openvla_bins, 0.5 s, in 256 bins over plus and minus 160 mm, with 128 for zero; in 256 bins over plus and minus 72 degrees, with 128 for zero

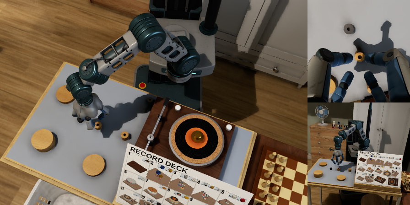R -250 60 1294, 0 44 90, 100 -5 2, 40, tips 0 -30 157, 30 0 157, 0 30 157, -29 0 157. Base. Camera 2053, 1 -45 -89

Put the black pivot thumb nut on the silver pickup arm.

82 123 160 127 131 134 64 128 128 128 128 128 128 128 128 128 128 128 128 128 128 128
